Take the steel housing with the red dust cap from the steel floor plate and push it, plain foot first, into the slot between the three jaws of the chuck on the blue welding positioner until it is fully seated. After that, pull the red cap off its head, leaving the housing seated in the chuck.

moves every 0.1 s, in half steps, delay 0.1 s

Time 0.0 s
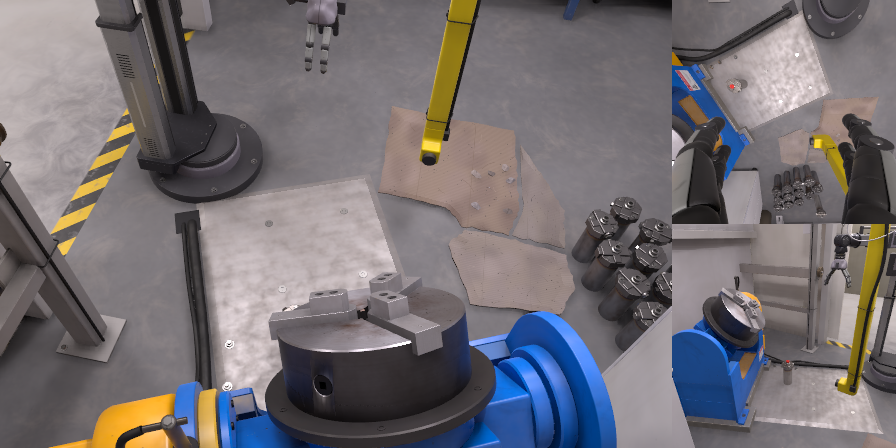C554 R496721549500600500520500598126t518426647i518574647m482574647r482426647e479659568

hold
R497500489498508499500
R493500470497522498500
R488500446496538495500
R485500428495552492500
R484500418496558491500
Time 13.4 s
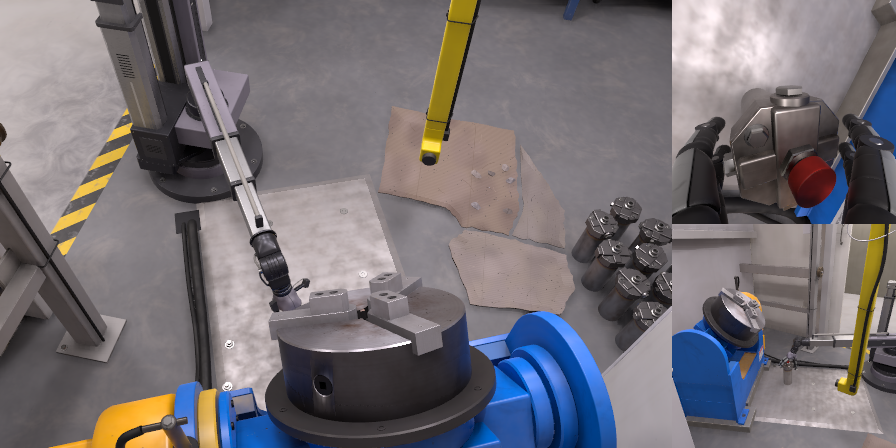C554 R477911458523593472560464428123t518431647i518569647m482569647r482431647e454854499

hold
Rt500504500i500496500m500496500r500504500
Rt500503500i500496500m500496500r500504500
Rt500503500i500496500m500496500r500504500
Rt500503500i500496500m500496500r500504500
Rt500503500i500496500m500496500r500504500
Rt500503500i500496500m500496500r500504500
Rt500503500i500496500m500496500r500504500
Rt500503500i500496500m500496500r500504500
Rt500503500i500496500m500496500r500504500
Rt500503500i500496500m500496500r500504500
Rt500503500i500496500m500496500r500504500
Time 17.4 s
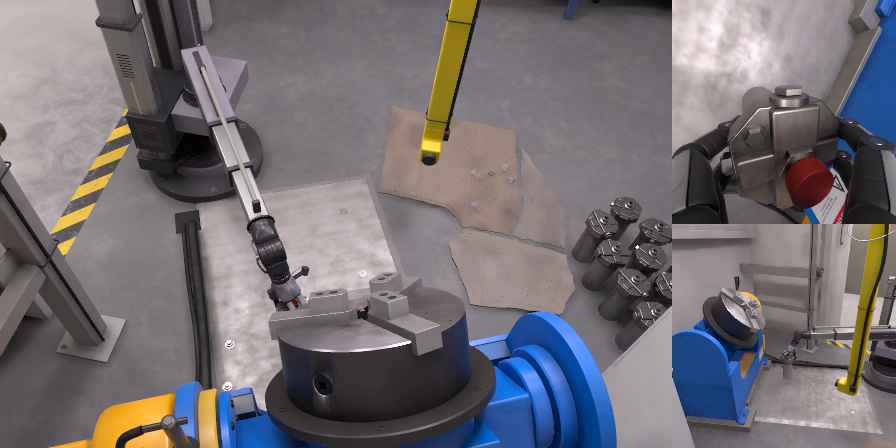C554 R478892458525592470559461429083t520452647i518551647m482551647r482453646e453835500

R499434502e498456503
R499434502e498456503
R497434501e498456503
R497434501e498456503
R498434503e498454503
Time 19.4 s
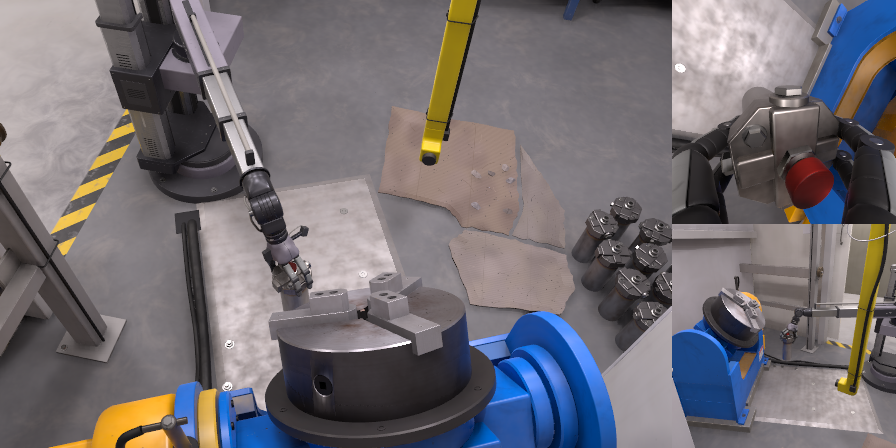C554 R478842458525592470559461429083t520452647i518551647m482551647r482453646e453785500

R499436502e499456502
R497434501e499456502
R496434502e497456505
R499434502e498454503
R499436502e498456503
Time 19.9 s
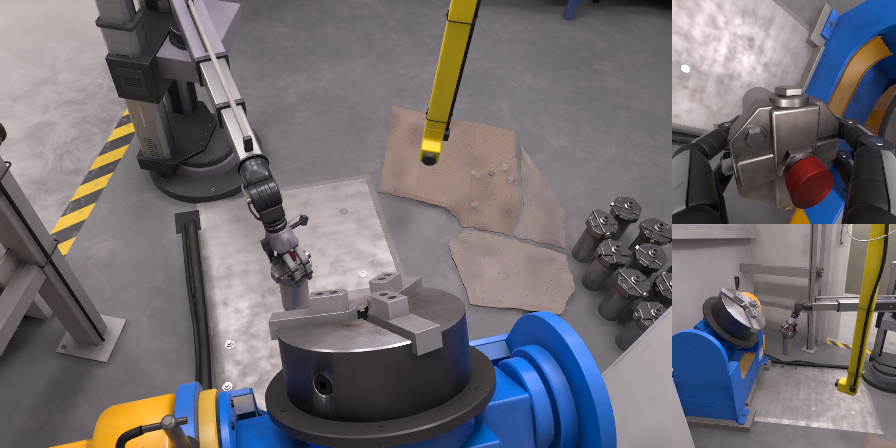C554 R477829458525592470559461429083t520452647i518551647m482551647r482453646e453772500

R499436502e498456503
R498434503e497456505
R498436503e498454503
R498440503e500454500
R499448502e504456498
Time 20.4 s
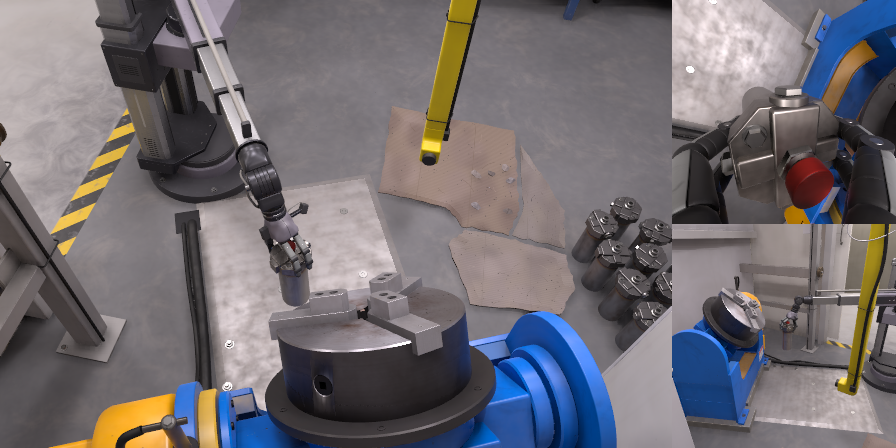C554 R477817458525592471559462429083t520452647i518551647m482551647r482453646e453760500

R499458502e507468492
R499470502
R498482503
Re499504502
R498496503e499508502
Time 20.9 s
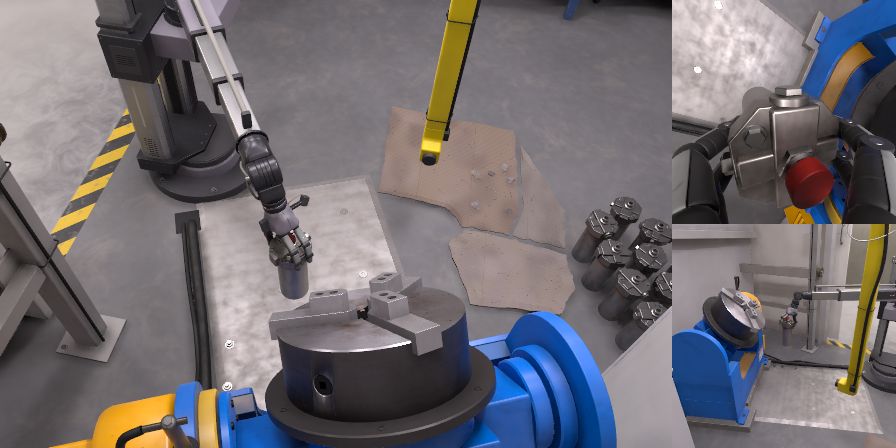C554 R478811458523593472560464428083t520452647i518551647m482551647r482453646e454753498

Re499510502
Re500510500
Re500508500
Re500508500
Re500508500
Re500508500
R498492503
R498484503
R499472502
R499462502e500474500
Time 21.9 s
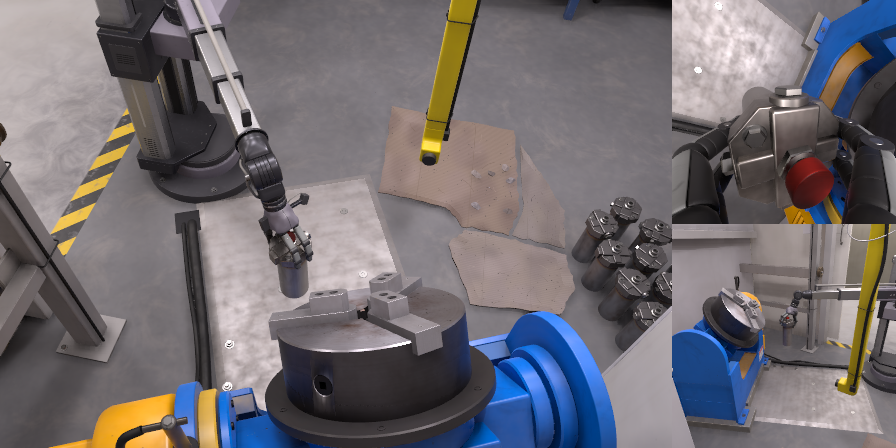C554 R478808458523593472560464428083t520452647i518551647m482551647r482453646e454750499

R499450502e496464507
R498442503e495456509
R498432503e491454511
R498430503e491454511
R498432503e496454507
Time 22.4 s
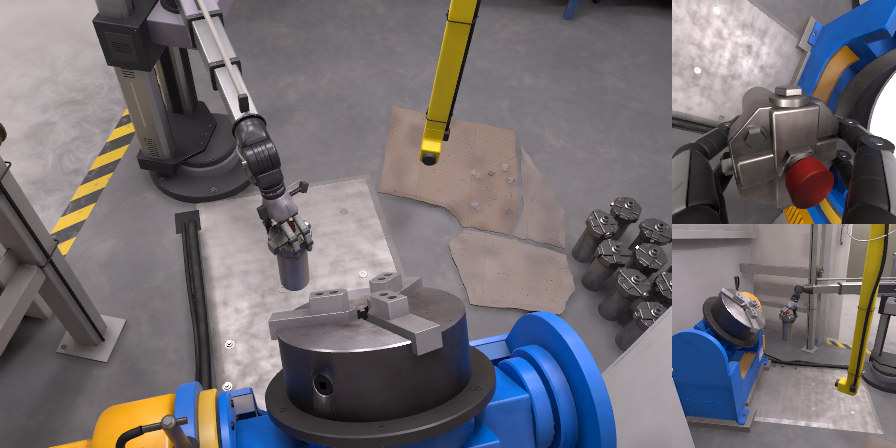C554 R478794458525592470559461429083t520452647i518551647m482551647r482453646e453738500

R497434501e497456505
R497434501e498454503
R498434503e498454503
R498434503e497456505
R498432503e497454505
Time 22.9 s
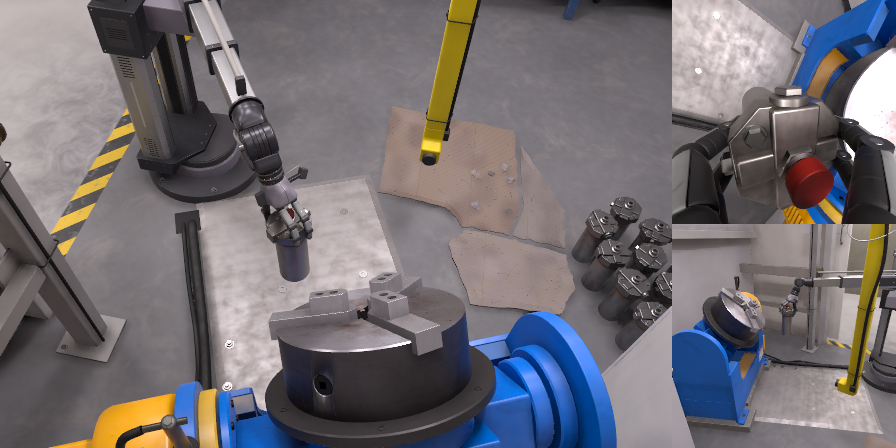C554 R478783458525592470559461429083t520452647i518551647m482551647r482453646e453726500

R498432503e498456503
R498434503e498456503
R498436503e499456502
R498436503e499456502
R498438503e499456502
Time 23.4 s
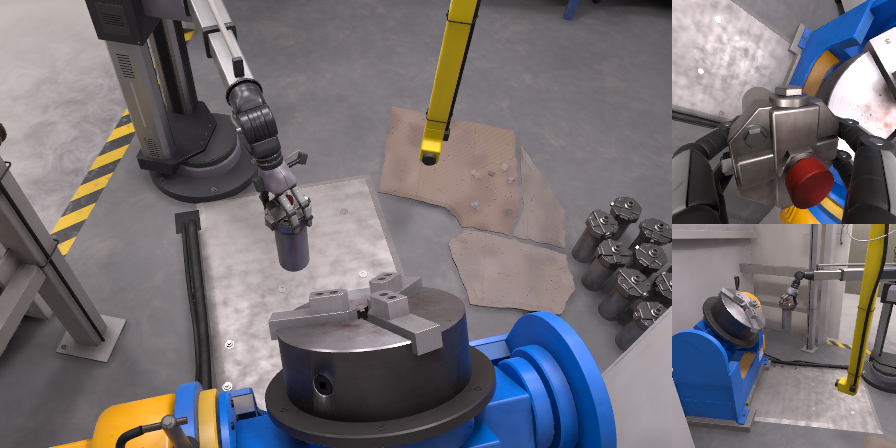C554 R477770458525592470559461429083t520452647i518551647m482551647r482453646e453713500

R499444502e504454498
R499456502e508464491
R498474503e506484494
Re501502498
Re500512500
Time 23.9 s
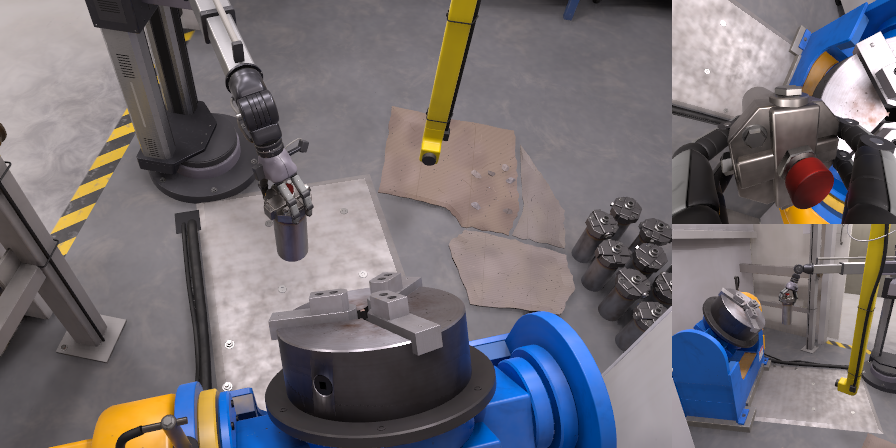C554 R477763458523593472560464428083t520452647i518551647m482551647r482453646e454705499

Re500510500
Re500510500
Re500508500
Re500508500
Re500508500
R499494509497502498500e499508513
R502490520491506495500e498510534
R504484533486508492500e496508556
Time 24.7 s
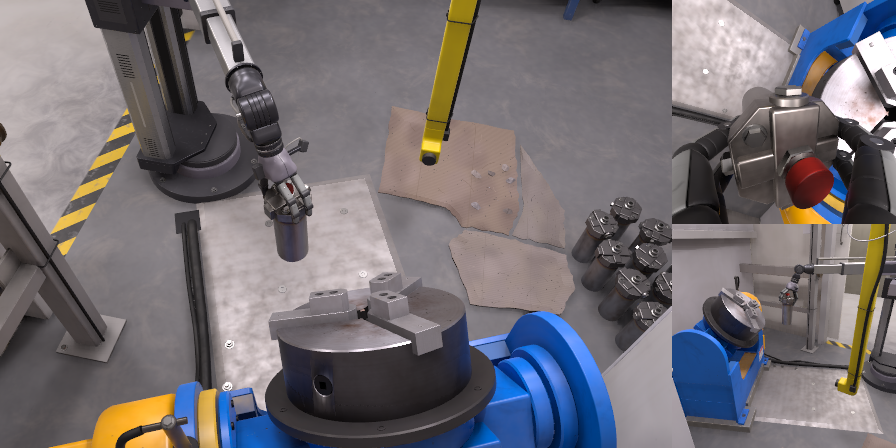C554 R478762459524592469558461428083t520452647i518551647m482551647r482453646e454705502

R507476539480510490500
R510472537478512489500e500508577
R514470534477512488500e505508573
R518470528477512488500e508510568
R519466519477512488500e511508558
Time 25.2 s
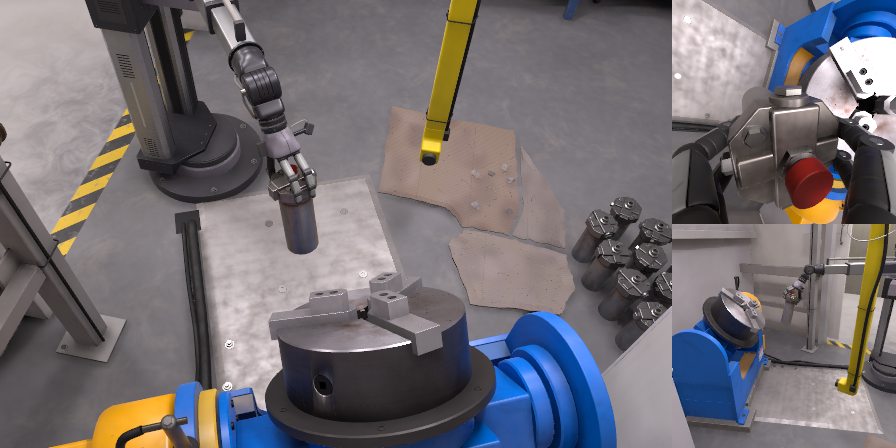C554 R481756467528582450546443432083t520452646i518551647m482551647r482453646e454705521

R523462509477512488500e516508547
R527460502477512488500e520506540
R529458492475512487500e525508529
R533456485475512487500e530508520
R536452475475512487500e533508511
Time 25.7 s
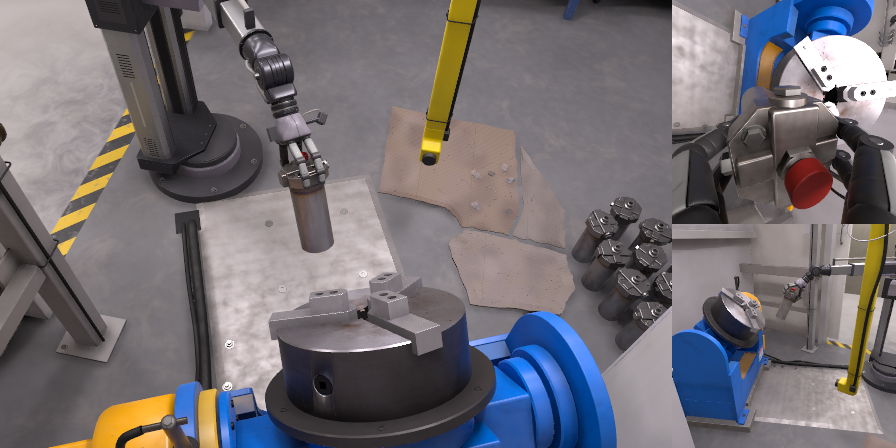C554 R489747465529567432532426441083t520451646i518551647m482550647r482453646e460705530

R539450467474512489500i500448488m500448488e538506499
R541450459474512489500e543508491
R543448451473512486500e545510480
R545448445475512487500e547510472
R546448444474510489500e551508466
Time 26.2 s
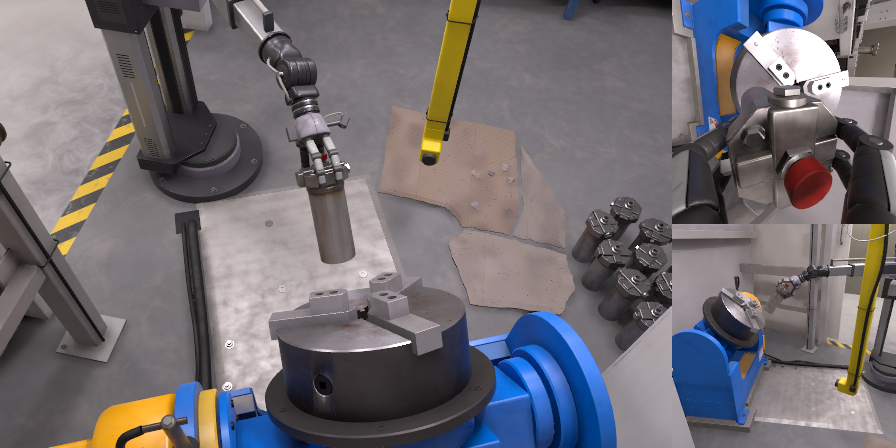C554 R500736452526549417518413454083t520451646i518550647m482550647r482452646e472706525

R544448443476510490500e551508463
R540450445478508489500e546506462
R535454454480508490500e541506467
R528462465484506492500e532508475
R513472482e518506485
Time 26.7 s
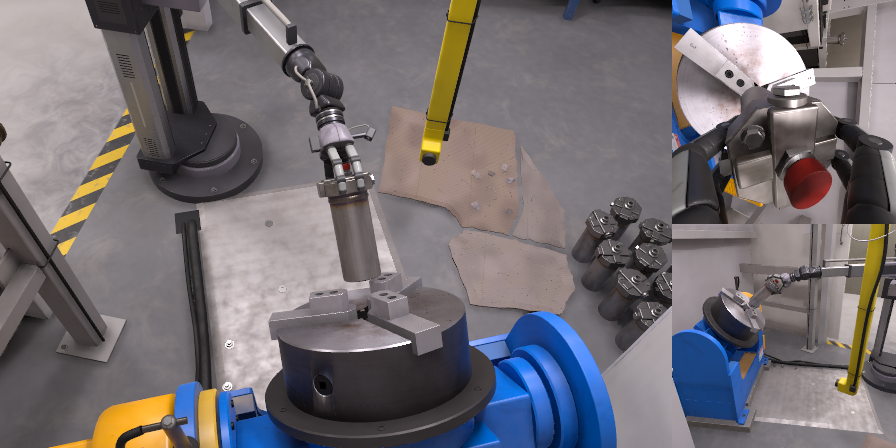C554 R511727438522534409508406467083t520451646i518550647m482549647r482452646e484706516

R504480493e506506494
R498484503494500499500e499508502
R497486505e498508503
Re498506503
hold
